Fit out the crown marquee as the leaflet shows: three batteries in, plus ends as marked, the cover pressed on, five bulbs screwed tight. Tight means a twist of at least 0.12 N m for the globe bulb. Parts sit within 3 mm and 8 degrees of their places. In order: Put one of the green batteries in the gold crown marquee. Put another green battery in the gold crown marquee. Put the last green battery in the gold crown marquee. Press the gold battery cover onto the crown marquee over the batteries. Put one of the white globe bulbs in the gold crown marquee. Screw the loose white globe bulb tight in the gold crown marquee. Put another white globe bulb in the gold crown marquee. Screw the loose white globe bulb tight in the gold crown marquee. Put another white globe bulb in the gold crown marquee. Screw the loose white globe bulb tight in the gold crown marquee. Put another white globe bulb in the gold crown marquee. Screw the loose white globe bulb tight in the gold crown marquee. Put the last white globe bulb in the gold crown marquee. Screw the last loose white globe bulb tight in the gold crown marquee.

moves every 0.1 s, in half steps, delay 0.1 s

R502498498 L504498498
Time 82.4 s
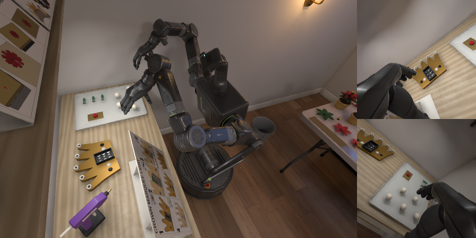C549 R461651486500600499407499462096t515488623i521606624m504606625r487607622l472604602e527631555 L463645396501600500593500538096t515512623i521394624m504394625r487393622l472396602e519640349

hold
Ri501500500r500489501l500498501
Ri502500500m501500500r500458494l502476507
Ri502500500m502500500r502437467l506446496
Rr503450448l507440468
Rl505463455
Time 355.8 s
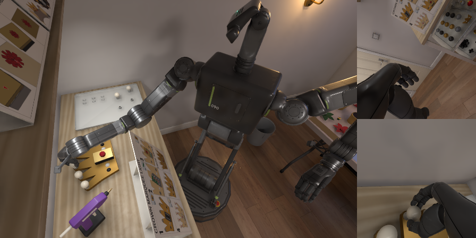C549 R381709356499600500407499536031t515523624i525567626m506568626r490542556l478542551e461671403 L642685316504589455594511531060t515491624i521416625m504416625r488415622l473416611e680572367

R501502497499460498500t500498500i500502500m500502500
R499502498500424500500t500497500i500502500m500502500
R500502500500406500500t500497500i499506499m500505499r500499502l501498502
R498500501500400500500t500499500m500505499r500499506l500499502
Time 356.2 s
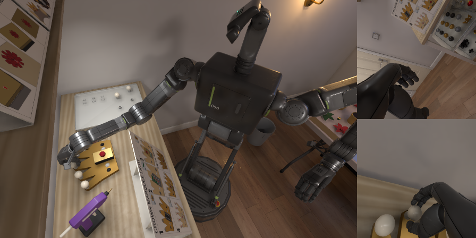C549 R381710356499600500400499492036t515520624i525570626m506571626r490541557l478541551e460674414 L642685316504589455594511531060t515491624i521416625m504416625r488415622l473416611e680572367

R498498501500398500500i499503500m500503499r500499506l500498506
R496498499500398500500m500500499l500500504
R496498499497402499500m500499500r500500502l500500502
R497498499497404499500r500500502l501500502
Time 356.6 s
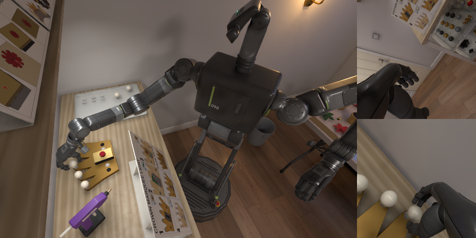C549 R381710356500600500431500428039t515520624i524573626m506574625r490540563l478540556e454669425 L642685316504589455594511531060t515491624i521416625m504416625r488415622l473416611e680572367

R497498499497406499500r500500502l500500502
R497498499497408499500r500500502
R499496498498434501500r500500502l500500501
R501496497498470501500
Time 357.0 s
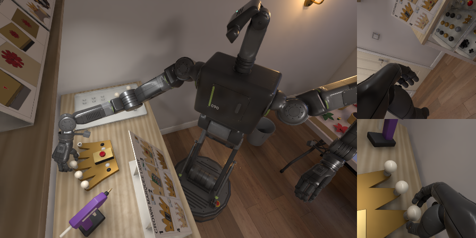C549 R381710355500600499484499401039t515520624i524573626m506574625r490540565l478540558e448660419 L642684316504589455594511531060t515491624i521416625m504416625r488415622l473416611e680572367

hold
Rl501499501
hold
Rt500505500i500495500m500495500
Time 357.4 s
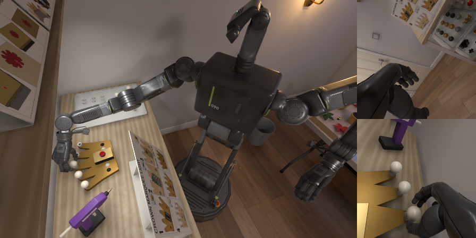C549 R381710356500600499487499401039t515520624i524573626m506574625r490540566l479539560e447659419 L642684316504589455594511531060t515491624i521416625m504416625r488415622l473416611e680572367

Ri500494500
R498500501t500505500i500494500m500495500
R498500501502502499500t500499500i500494500m500495500
Rt500499500i500499500m500495500
